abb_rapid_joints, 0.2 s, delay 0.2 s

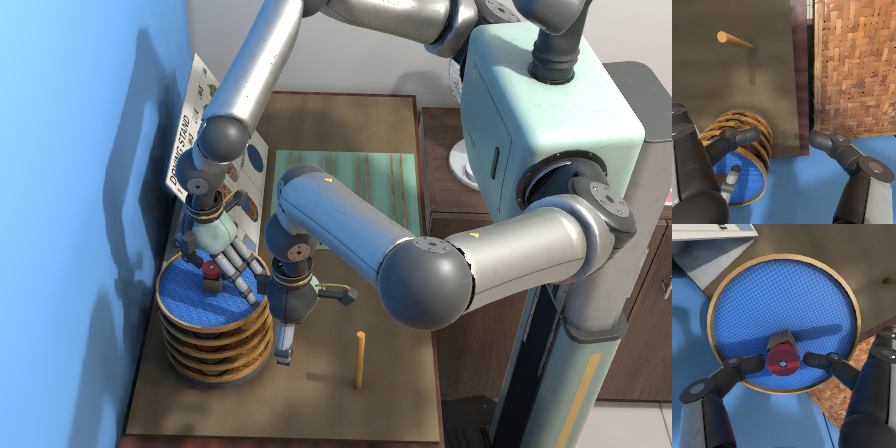R joints 115 2 -128 81 -57 30 30, 582 -17 227, 0 0 -100, -76 65 0, 39, tips 0 -29 129, 23 101 131, 0 27 131, -23 102 130. L joints 118 34 -117 119 -70 14 60, 464 161 250, 0 0 -100, 36 93 0, 50, tips 0 35 131, 23 -103 129, 0 -33 132, -23 -103 129. Torso joints 854. Camera 559 983 1332, -13 -69 -71, -99 16 2
T_ROB_R: MoveAbsJ [114.9,1.9,-128.1,81.3,-56.6,29.6,30.3], vmax, fine, tool0;
T_ROB_R: g_MoveTo 38.8;
T_ROB_R: Set_thumb [0.0,-29.1,129.2];
T_ROB_R: Set_index [23.0,100.8,130.8];
T_ROB_R: Set_middle [0.0,27.4,130.7];
T_ROB_R: Set_ring [-23.0,102.0,129.7];
T_ROB_L: MoveAbsJ [117.5,34.4,-117.1,118.5,-69.8,14.3,60.2], vmax, fine, tool0;
T_ROB_L: g_MoveTo 50.1;
T_ROB_L: Set_thumb [0.0,35.0,130.6];
T_ROB_L: Set_index [23.0,-102.6,129.3];
T_ROB_L: Set_middle [0.0,-32.9,132.0];
T_ROB_L: Set_ring [-23.0,-102.6,128.8];
Set_torso [853.9];

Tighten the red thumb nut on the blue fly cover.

T_ROB_R: MoveAbsJ [115.4,1.9,-129.0,81.9,-55.3,29.9,-19.5], vmax, fine, tool0;
T_ROB_R: g_MoveTo 38.6;
T_ROB_R: Set_thumb [0.0,-29.3,129.4];
T_ROB_R: Set_index [23.0,102.5,129.2];
T_ROB_R: Set_middle [0.0,27.3,130.7];
T_ROB_R: Set_ring [-23.0,102.2,129.5];
T_ROB_L: MoveAbsJ [117.4,34.4,-117.1,118.5,-69.8,14.2,60.2], vmax, fine, tool0;
T_ROB_L: g_MoveTo 50.5;
T_ROB_L: Set_thumb [0.0,34.6,131.0];
T_ROB_L: Set_index [23.0,-102.8,129.2];
T_ROB_L: Set_middle [0.0,-32.8,132.1];
T_ROB_L: Set_ring [-23.0,-102.7,128.7];
Set_torso [855.1];
